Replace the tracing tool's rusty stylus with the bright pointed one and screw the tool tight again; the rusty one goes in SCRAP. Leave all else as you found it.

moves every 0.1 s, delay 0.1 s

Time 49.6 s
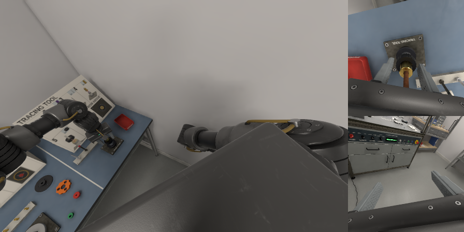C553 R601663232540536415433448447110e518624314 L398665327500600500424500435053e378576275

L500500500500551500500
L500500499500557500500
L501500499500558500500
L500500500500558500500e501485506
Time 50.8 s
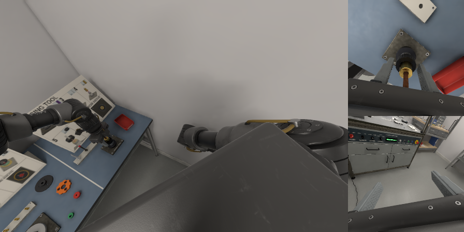C553 R601664232540536415433449447110e518624314 L398666327500600500501500600053e380561281

L499499500500558500500e502493502
L500500499500558500500e500498500
L500500500500559500500e499500498
L500500500500558500500
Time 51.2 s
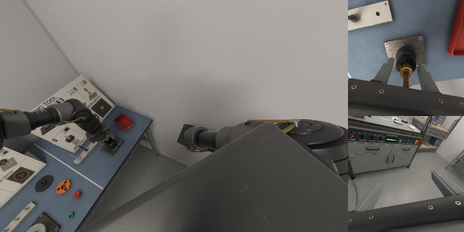C553 R601664232540536415433448447110e518624314 L398666327500600500582500558053e381558282

L500500500500558500500e500499500
L500500500500559500500e499500498
L500500499500558500500e499500499
L500499500500557500500e500499500
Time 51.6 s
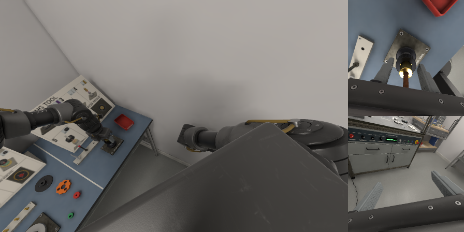C553 R601664232540536415433448447110e518624314 L398666327500600500598500478053e381558282

L500500500500546500500
L500500500500523500500
hold
L500500500
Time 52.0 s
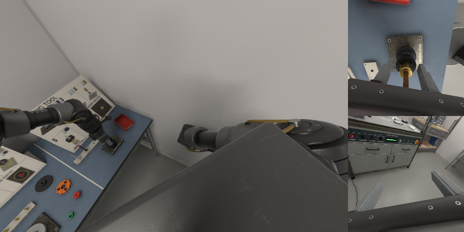C553 R601664232540536415433448447110e518624314 L398666327500600500574500432053e382556282

L500500500500500499476
hold
L500500500500500500500
hold
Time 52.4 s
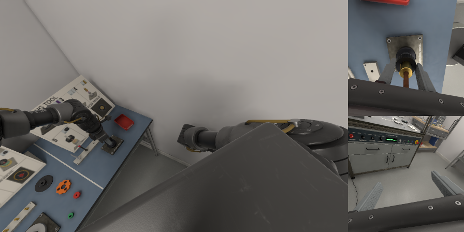C553 R601664232540536415433449447110e518624314 L398666327500600500573500432043e381557282

L500500500500487500500
L500500500500465500500
L500500500500449500500
L500500500500443500500
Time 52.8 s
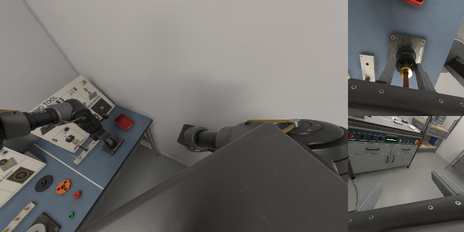C553 R601664232540536415433448447110e518624314 L398666327500600500591500459043e381558281

L500500500500442500500
L500500500500442500500
L500500500500443500500
L500500500500441500500
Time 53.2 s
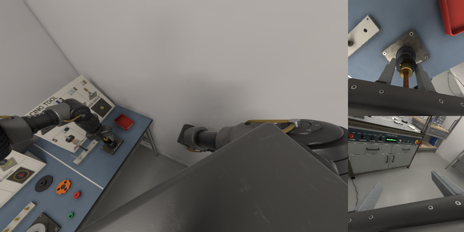C553 R601664232540536415433448447110e518624314 L398666327500600500592500539043e379564279

L500500500500441500500
L500500500500442500500
L500500500500443500500
L500500500500443500500e500510497
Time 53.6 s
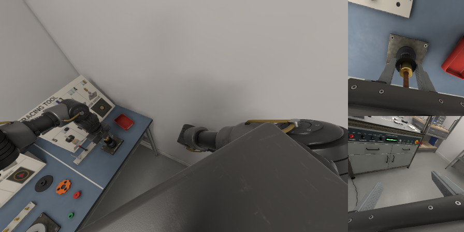C553 R601664232540536415433448447110e518624314 L398666327500600500532500595043e378571276

L500500500500442500500
L500500500500442500500e500503499
L500500500500441500500e500499500
L500500500500441500500e500499500
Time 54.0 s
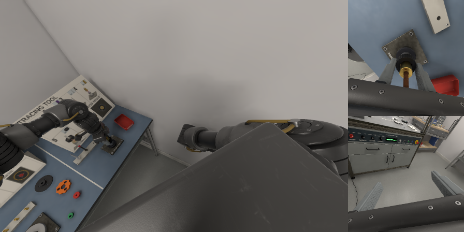C553 R601663232540536415433448447110e518624314 L398665327500600500451500587043e378574275

L500500500500442500500e500499500
L500500500500442500500e500500500
L500500500500442500500e500499500
L500500500500441500500
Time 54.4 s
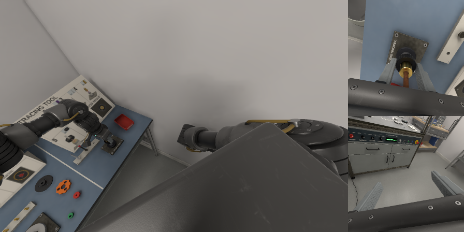C553 R601663232540536415433448447110e518624314 L398665327500600500403500523043e378573275

L500500500500441500500e500500500
L500500500500442500500
L500500500500454500500
L500500500500477500500
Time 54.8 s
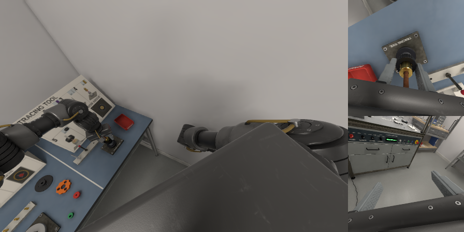C553 R601663232540536415433448447110e518624314 L398665327500600500413500451043e378574275

L500500500500493500500
hold
hold
L500500500500501500511
hold
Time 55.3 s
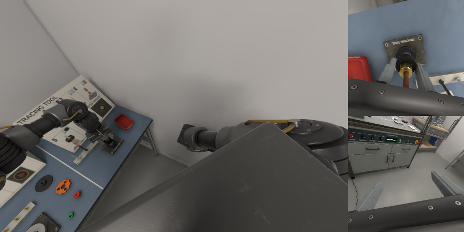C553 R601663232540536415433449447110e518624314 L398665327500600500425500434043e378576275

L500500500500500500500
hold
L500500500500504500500
L500500500500523500500e500494502
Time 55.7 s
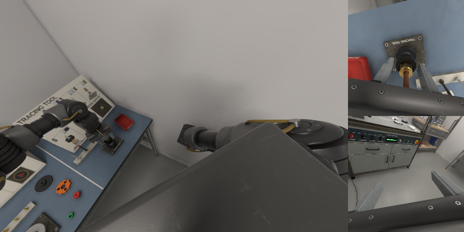C553 R601663232540536415433448447110e518624314 L398665327500600500425500434054e378576275

L500500500500544500500
L500500500500555500500
L501500499500558500500e500486505
L500499499500558500500
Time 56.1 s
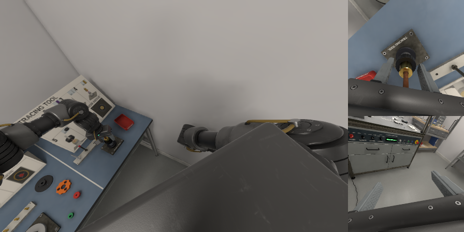C553 R601664232540536415433449447110e518624314 L398666327500600500402500481054e378573276

L500499500500558500500
L500500500500558500500
L500500500500558500500e503485507
L500500500500558500500
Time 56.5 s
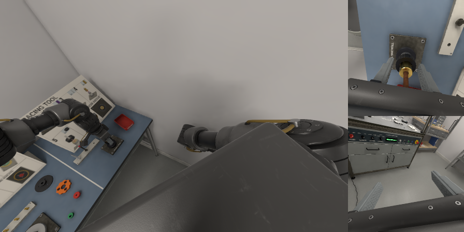C553 R601664232540536415433449447110e518624314 L398665327500600500420500560054e378567278

L500499500500558500500
L500499500500558500500
L500500500500557500500
L500500500500558500500e506483506
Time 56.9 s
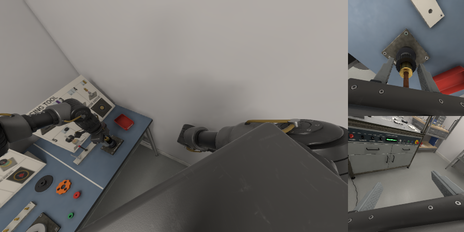C553 R601664232540536415433448447110e518624314 L398665327500600500492500600054e379561280

L500500500500558500500e504489504
L500499500500557500500e501496501
L500500500500558500500e500498499
L500500500500558500500e500499499
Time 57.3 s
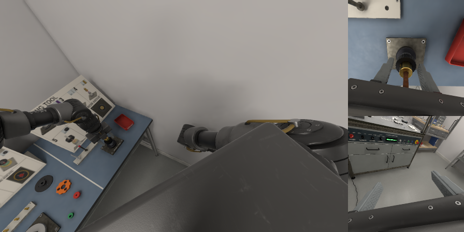C553 R601664232540536415433448447110e518624314 L398666327500600500568500573054e381557282

L500499500500558500500e500499500
L500500500500558500500e500500500
L500500500500559500500e500500500
L500500500500558500500e499503499
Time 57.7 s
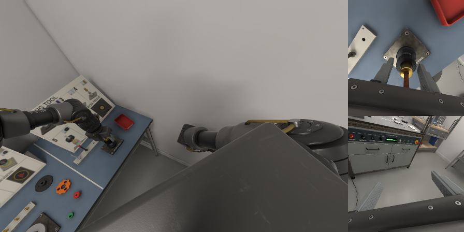C553 R601663232540536415433448447110e518624314 L398665327500600500600500499054e381557282

L500500500500554500500
L500500499500535500500
L500499500500514500500
L500500500
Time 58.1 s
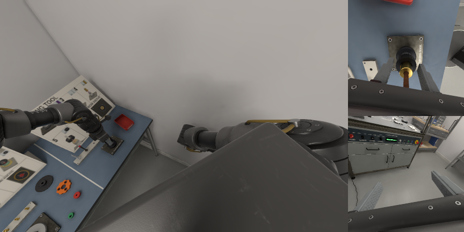C553 R601664232540536415433449447110e518624314 L398666327500600500575500434054e382557283

L500500500500500500476
hold
hold
hold
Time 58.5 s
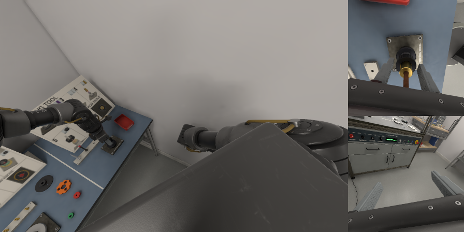C553 R601664232540536415433448447110e518624313 L398666327500600500573500432046e382556283

hold
hold
L500500500500496500500
L500500500500476500500
L500500500500455500500
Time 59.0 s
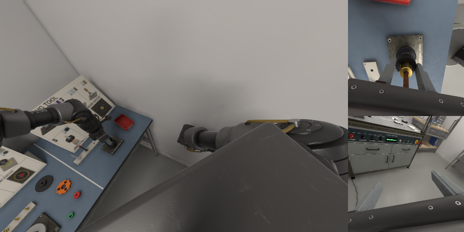C553 R601664232540536415433448447110e518624313 L398666327500600500577500436043e382557282

L500500500500445500500
L500500500500442500500
L500500500500442500500
L500500500500442500500
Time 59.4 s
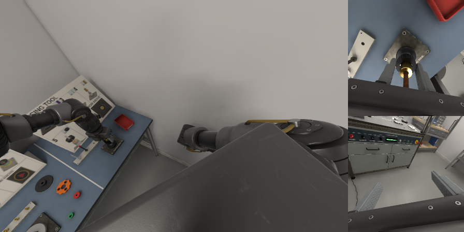C553 R601664232540536415433449447110e518624313 L398666327500600500600500510043e380562280

L500500500500442500500
L500500500500442500500
L500500500500442500500
L500500500500442500500e498510495
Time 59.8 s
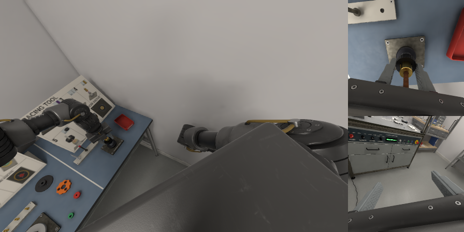C553 R601664232540536415433448447110e518624313 L398666327500600500560500580043e378568277

L500500500500442500500
L500500500500442500500
L500500500500442500500e500507498
L500500500500441500500e500503499
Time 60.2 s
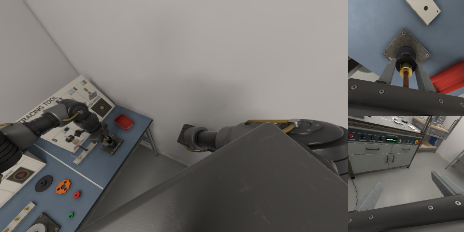C553 R601664232540536415433448447110e518624314 L398665327500600500481500598043e378573276

L500500500500442500500e500499500
L500500500500442500500e500499500
L500499500500442500500e500499501
L500499500500443500500e500501500
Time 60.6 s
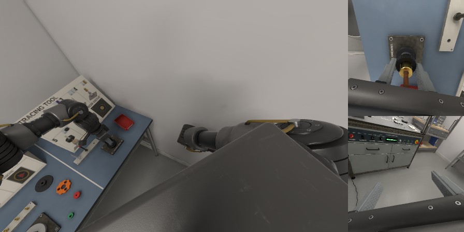C553 R601664232540536415433449447110e518624314 L398666327500600500414500551043e378573275

L500499500500442500500e500500500
L500498500500442500500e500498501
L500498500500441500500e500499501
L500498500500445500500
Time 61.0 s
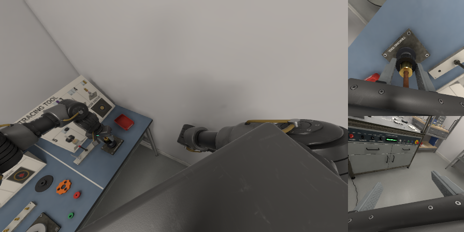C553 R601664232540536415433448447110e518624313 L398665327500600500404500471043e378573275

L500499499500465500500
L500500499500486500500
hold
hold
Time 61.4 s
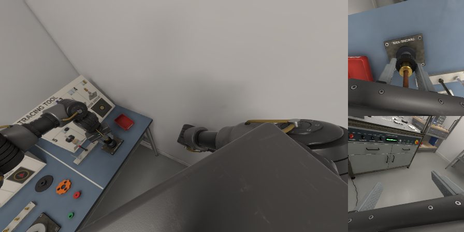C553 R601664232540536415433449447110e518624314 L398665327500600500425500434043e378575275

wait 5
L501500500
L501501500500500500513
hold
hold
hold
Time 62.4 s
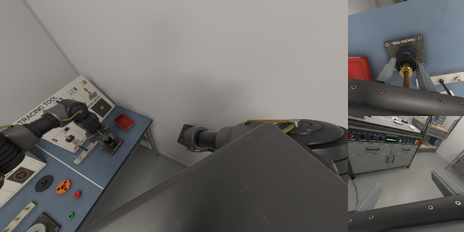C553 R601664232540536415433449447110e518624314 L399665327500600500425500434054e378575275

L500499500500503500500
L500499500500522500500
L500498500500542500500
L500498500500551500500e500486505
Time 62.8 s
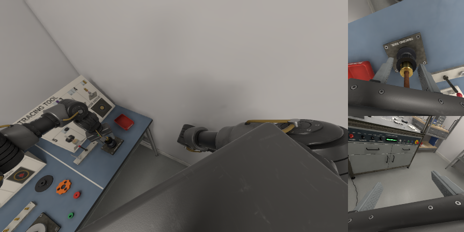C553 R601664232540536415433449447110e518624314 L399665327500600500413500451056e378574275

L500497500500554500500
L499498500500554500500
L500498500500554500500
L500497500500554500500
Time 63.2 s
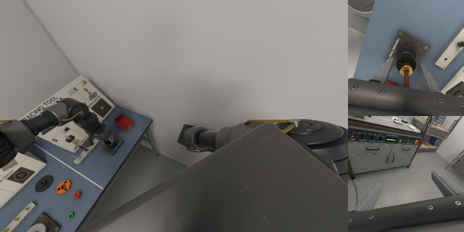C553 R601664232540536415433448447110e518624313 L398664327500600500403500526056e377569277

L500497500500554500500e502484506
L500498500500554500500
L500498500500555500500
L500498500500554500500
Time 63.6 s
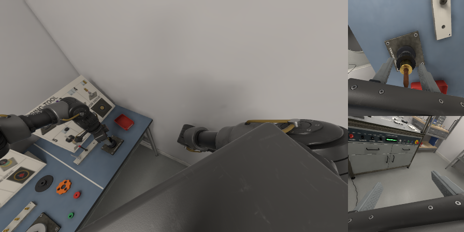C553 R601664232540536415433448447110e518624313 L399663327500600500450500587056e378563279

L500497500500553500500
L500497500500554500500e505482506
L500498500500555500500
L500498500500554500500e504489504
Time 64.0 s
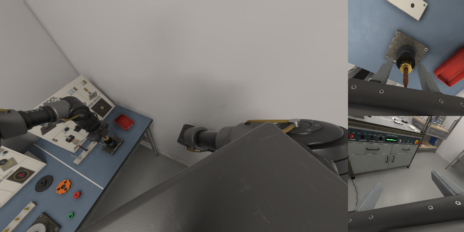C553 R601664232540536415433449447110e518624314 L399662327500600500526500597056e380557281

L500498500500553500500
L500497499500554500500e499498500
L500498500501551500489
L499499500503532501500
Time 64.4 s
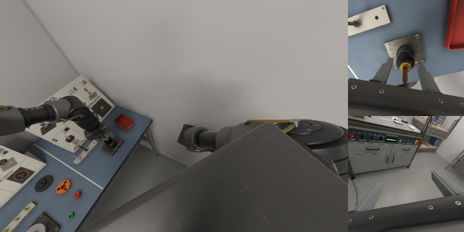C553 R601663232540536415433448447110e518624314 L398661327500600500586500552056e381553282

L500498501506513502500
L500499500510502504500e486502488
L500498500513499505500e482508484
L499498500515499505500
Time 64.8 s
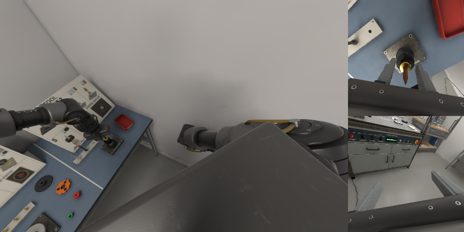C553 R601663232540536415433448447110e518624314 L398661327497600508594500533045e378552280

L499498500515500505500
L500498501513500504500
L500498501511500504500
L500499501508500503500
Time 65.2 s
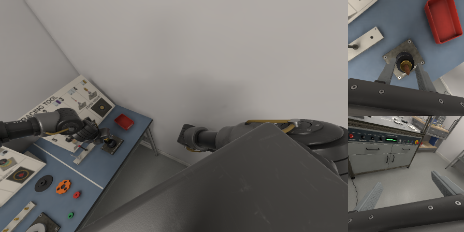C553 R601663232540536415433449447110e518624314 L398660328489595530594500534045e372555274

L500501500505500502500
hold
hold
hold
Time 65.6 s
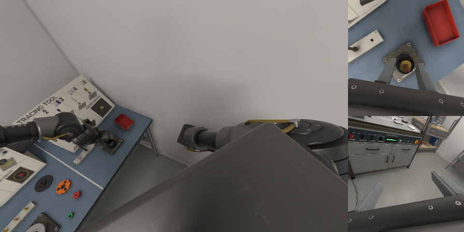C553 R601663232540536415433449447110e518624314 L398660328487593535594500534045e370556272

L501500500500500500460
L500500500500500500460
L500500500500500500460
L500500500500500500463
hold
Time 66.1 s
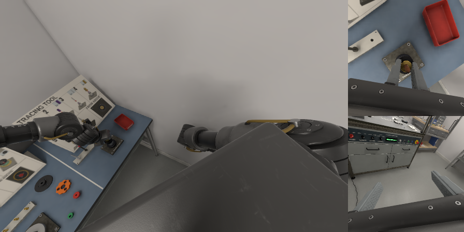C553 R601663232540536415433449447110e518624314 L398660328487593535594500534023e370556272

hold
hold
hold
hold
hold
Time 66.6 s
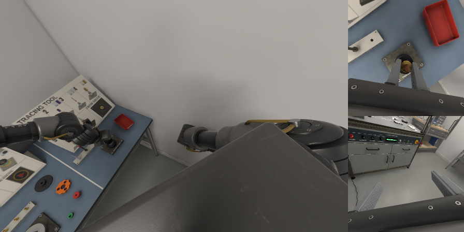C553 R601663232540536415433448447110e518624314 L398660328487593535594500534023e370556272

L500497500
L500494500
L500494500
L500496500
L500497500
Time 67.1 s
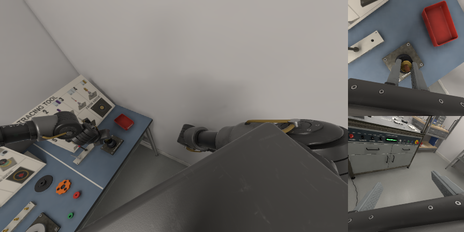C553 R601663232540536415433448447110e518624314 L398658328487593535594500534023e370555272

L500497500
L500496500
L500494500
L500487500
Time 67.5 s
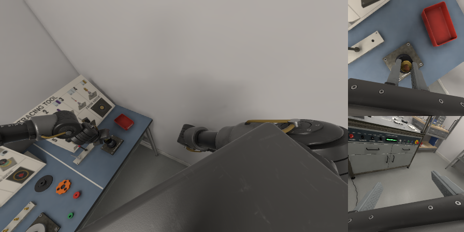C553 R601663232540536415433449447110e518624314 L398657328487593535594500534023e370554272

L500478499
L500470499
L500466500
L500465500e499472497
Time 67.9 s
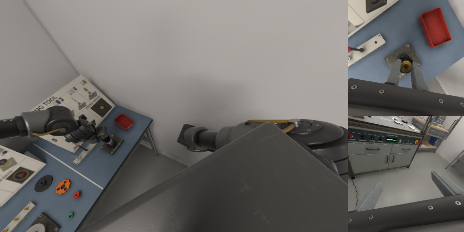C553 R601663232540536415433449447110e518624314 L398649328487593536594500534023e369548271

L501466498e499472496
L502465491e497471492
L502467480
L503478464
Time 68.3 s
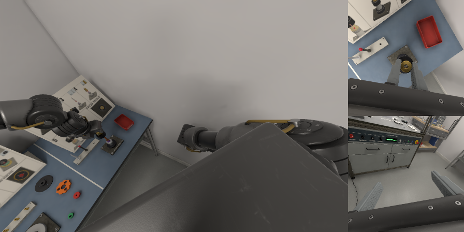C553 R601664232540536415433448447110e518624313 L398635326487593536594500534023e368537268

L505493452
L505509449
L504521453
L504536466e493528496
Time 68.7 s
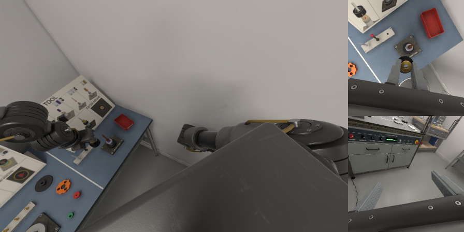C553 R601664232540536415433449447110e518624314 L400631309487592536594500534023e363534261

L502547480e495539499
L501553492e494552496
L501554497e494558490
L500551499e497551489
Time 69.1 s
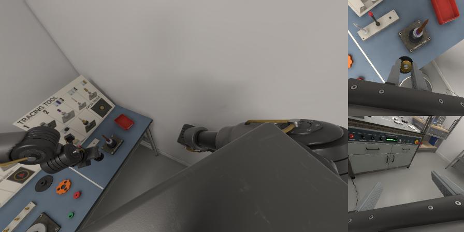C553 R601664232540536415433448447110e518624313 L401649299487593535594501534023e360550259

L499546499e500540491
L500534500
L501524500
L500516501
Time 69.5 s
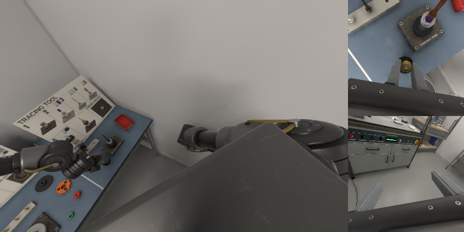C553 R601664232540536415433449447110e519624314 L401668299487593535594500534023e360567256

L500513500
L500511500
L501509500500500499521
L500505500
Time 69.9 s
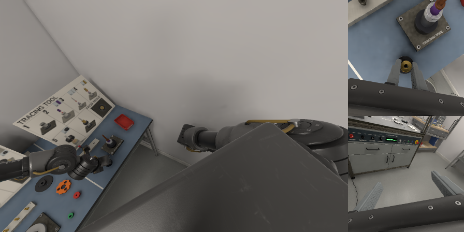C553 R601664232540536415433449447110e518624314 L401674299487593535594500534023e361572255

L500502500500500500500
hold
hold
hold
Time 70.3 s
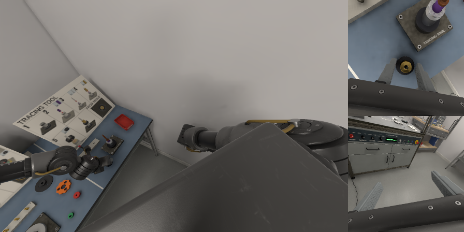C553 R601664232540536415433448447110e518624314 L401676299487593535594500534044e361573255

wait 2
L501488498
L502475497
L502460496
L502451496e497463507
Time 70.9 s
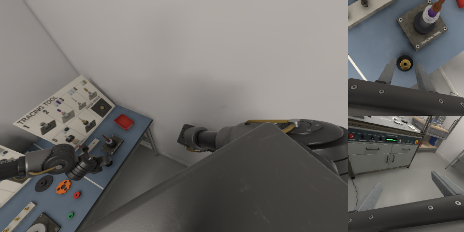C553 R601664232540536415433449447110e518624313 L402669298487593535594500534044e360570255

L501447500e499456510
L500449506500500500490e502454511
Re500500501 L499459522499500500500e506461513
L497472538
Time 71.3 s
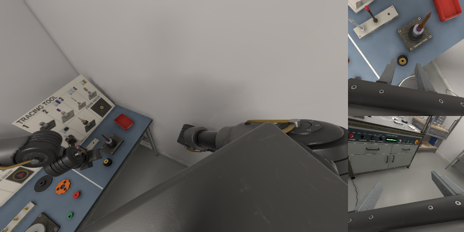C553 R601662232540536415433448447110e518623314 L402646299488592536594499534034e359552258

L496485550498500500500
L495500550
L494515545
L494529536
